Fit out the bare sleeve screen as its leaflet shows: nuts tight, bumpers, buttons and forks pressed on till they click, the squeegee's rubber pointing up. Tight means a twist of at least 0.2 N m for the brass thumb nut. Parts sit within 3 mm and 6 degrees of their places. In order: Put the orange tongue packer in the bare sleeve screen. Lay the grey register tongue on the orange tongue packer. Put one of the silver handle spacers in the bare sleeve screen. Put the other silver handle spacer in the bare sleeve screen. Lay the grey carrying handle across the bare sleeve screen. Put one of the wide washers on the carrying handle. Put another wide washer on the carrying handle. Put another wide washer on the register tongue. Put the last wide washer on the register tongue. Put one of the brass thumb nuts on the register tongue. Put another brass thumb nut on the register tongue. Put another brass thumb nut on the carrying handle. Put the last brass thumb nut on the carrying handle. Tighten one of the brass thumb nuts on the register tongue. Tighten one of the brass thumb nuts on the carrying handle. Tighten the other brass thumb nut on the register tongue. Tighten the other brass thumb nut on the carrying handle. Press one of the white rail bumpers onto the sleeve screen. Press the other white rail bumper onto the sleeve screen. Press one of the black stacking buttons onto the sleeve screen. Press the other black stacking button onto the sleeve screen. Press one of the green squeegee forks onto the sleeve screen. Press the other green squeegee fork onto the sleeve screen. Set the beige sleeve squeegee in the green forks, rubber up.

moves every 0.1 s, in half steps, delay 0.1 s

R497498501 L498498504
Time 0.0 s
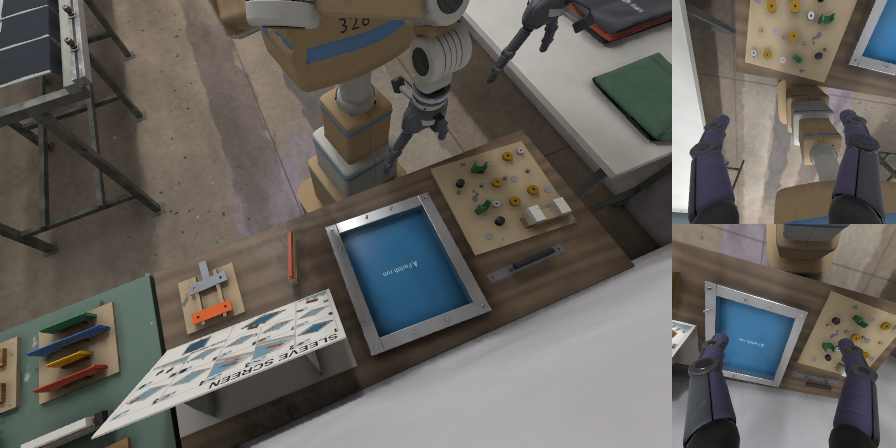C566 R534647358500600500584500555126t500426646i500574647e480562359 L590632402500600500416500445126t500575646i500426647e610556452

R498492504e504510493 L496492503
R498478504e506516480 L497478501e506496489
R497462501e508512475 L497462501e506480489
R497458501e509498482 L499456502e501464494
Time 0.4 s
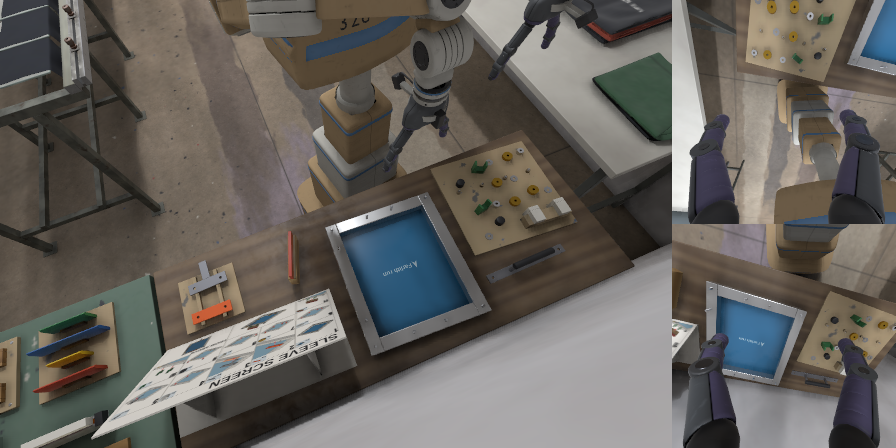C566 R534643358500600500584500555126t500426646i500574647e481563356 L590628402500600500416500445126t500575646i500426647e611553451

R496462503e506482492 L498460504e497464496
R496472503e504480500 L498472504e498476495
L496488503
hold
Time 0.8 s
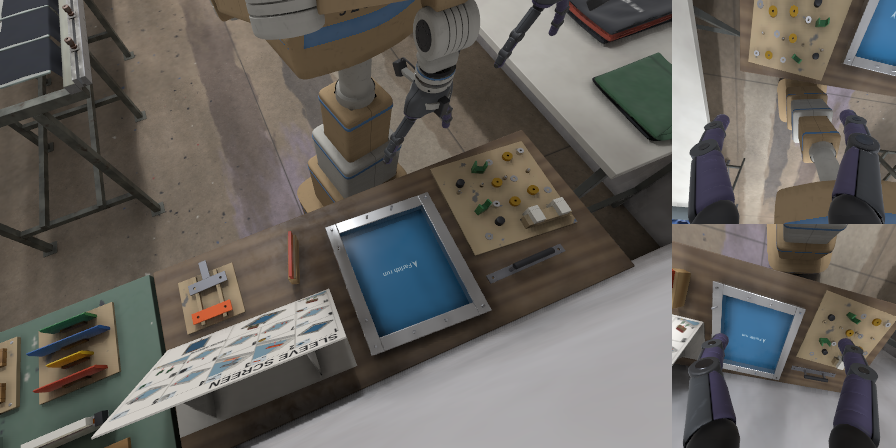C566 R533637358500600500584500555126t500426646i500574647e481560355 L590622402500600500416500445126t500575646i500426647e611548451

hold
hold
hold
B502499500
B508493498
